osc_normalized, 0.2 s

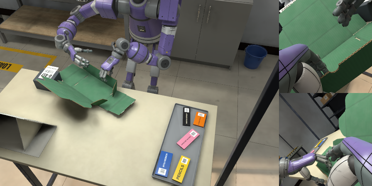R 359 -243 938, -23 94 -26, 97 25 5, 96, tips 15 -13 123, 22 106 124, 3 106 125, -13 107 121. L 418 -115 857, 15 -8 -99, -87 47 -17, 37, tips 15 -20 124, 21 -72 125, 4 -73 125, -13 -74 121. Base. Camera 1414 398 1916, -64 -20 -74, -28 96 -2

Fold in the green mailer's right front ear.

[0.000, 0.000, 0.000, 0.000, 0.000, 0.000, -1.00, 0.000, 0.000, 0.000, 0.000, 0.000, 0.000, 0.000, 0.000, 0.000, 0.000, 0.000, 0.000, 0.003, -0.001, 0.002, 0.000, 0.000, 0.000, 0.37, 0.000, -0.006, 0.000, 0.000, 0.016, 0.000, 0.000, 0.014, 0.000, 0.003, 0.017, 0.000, 0.000, 0.000, 0.000]
